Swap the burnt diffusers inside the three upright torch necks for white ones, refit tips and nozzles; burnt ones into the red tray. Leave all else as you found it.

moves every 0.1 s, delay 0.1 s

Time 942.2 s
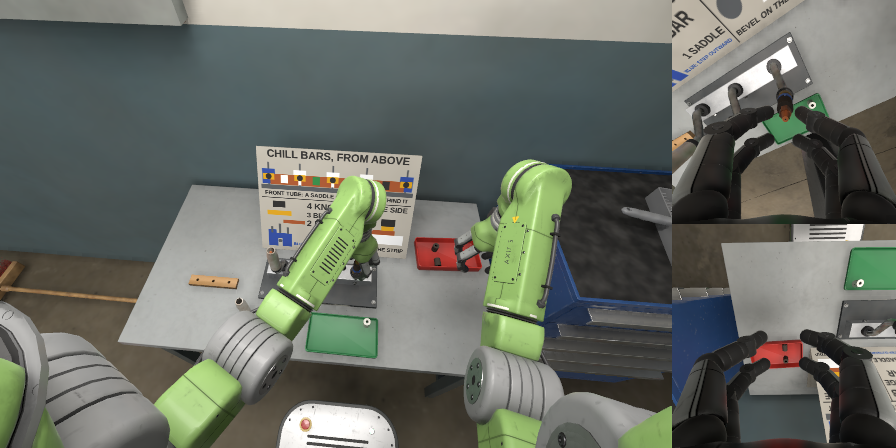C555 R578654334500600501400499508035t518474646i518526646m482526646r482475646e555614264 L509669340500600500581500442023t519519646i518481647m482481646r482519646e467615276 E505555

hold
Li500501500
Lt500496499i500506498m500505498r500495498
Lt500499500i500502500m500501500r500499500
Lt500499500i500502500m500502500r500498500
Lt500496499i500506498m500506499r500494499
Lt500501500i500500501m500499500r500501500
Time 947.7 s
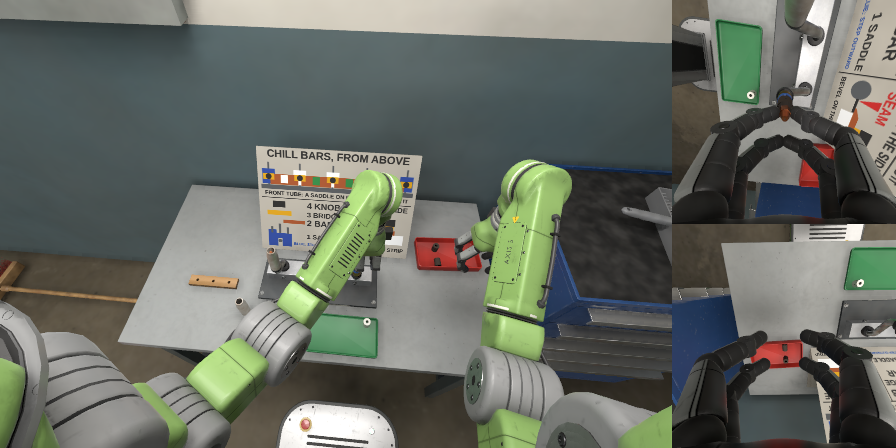C555 R578654334500600501400499508035t518474646i518526646m482526646r482475646e555614263 L517669343500600499496501600009t519513646i518488645m482494643r482506643e473623282 E505555

L499499502500481500500
L499499502500481500500
L499499502500481500500
L498499501500481500500
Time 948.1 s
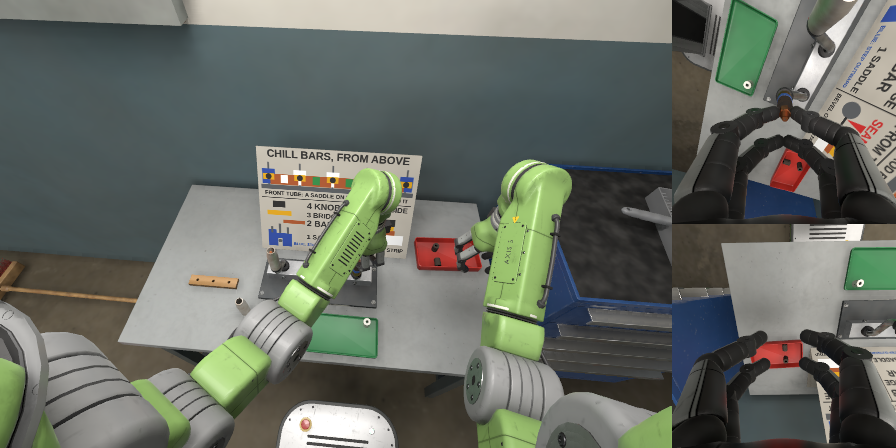C555 R578654334500600501400499508035t518474646i518526646m482526646r482475646e555614264 L517669345500600500467500594009t519513646i518488645m482494643r482506643e473624283 E505555

L498499501500481500500
L498499502500481500500t500491496i500511496
L497499502500481500500
L497499501500481500500
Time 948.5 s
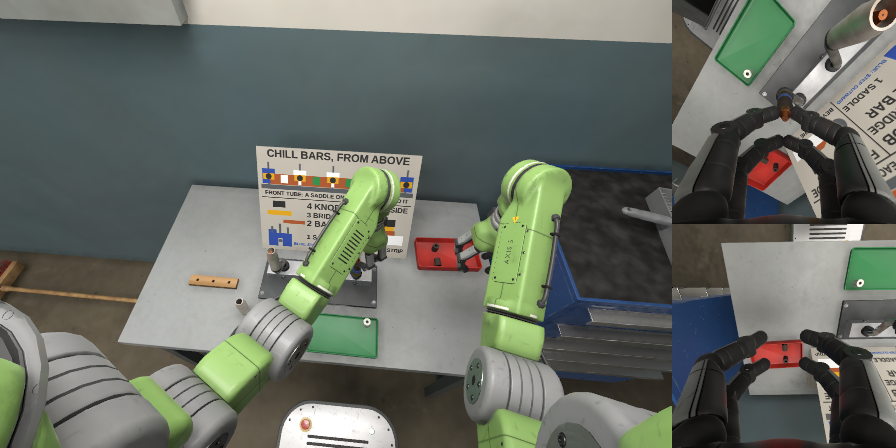C555 R578655334500600501400499508035t518474646i518526646m482526646r482475646e555614263 L516669346500600499441500581009t519513646i518488646m482494643r482506643e474624284 E505555

L497499501500481500500
L497499501500481500500
L497499500501481500500
L497499500501481500500
